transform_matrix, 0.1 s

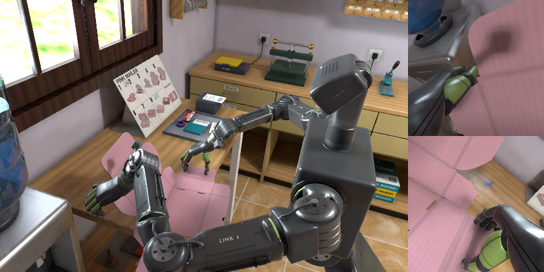R 478 -219 838, 0 14 -99, 99 14 2, 70, tips 14 4 125, 21 89 126, 4 89 125, -12 90 122, -27 91 109. L 605 161 924, 9 -15 -98, -86 -51 1, 0, tips 64 -96 79, 23 -80 104, 5 -84 111, -13 -78 106, -31 -69 91. Base. Camera 114 782 1644, 27 -81 -52, -94 -35 5
right matrix: -0.142 0.990 0.005 0.478 0.980 0.140 0.142 -0.219 0.140 0.025 -0.990 0.838; gripper: 0.070; thumb: 0.014 0.004 0.125; index: 0.021 0.089 0.126; middle: 0.004 0.089 0.125; ring: -0.012 0.090 0.122; little: -0.027 0.091 0.109
left matrix: 0.503 -0.860 0.086 0.605 -0.846 -0.510 -0.155 0.161 0.177 0.006 -0.984 0.924; gripper: 0.000; thumb: 0.064 -0.096 0.079; index: 0.023 -0.080 0.104; middle: 0.005 -0.084 0.111; ring: -0.013 -0.078 0.106; little: -0.031 -0.069 0.091
base: 0.000 0.000 0.000

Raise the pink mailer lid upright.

right matrix: -0.141 0.990 -0.001 0.476 0.980 0.140 0.142 -0.220 0.141 0.019 -0.990 0.834; thumb: 0.016 0.004 0.124; middle: 0.004 0.089 0.126; little: -0.027 0.092 0.108
left matrix: 0.507 -0.857 0.088 0.614 -0.844 -0.515 -0.148 0.161 0.172 0.000 -0.985 0.910; gripper: 0.001; index: 0.023 -0.081 0.105; middle: 0.004 -0.083 0.112; ring: -0.013 -0.079 0.106
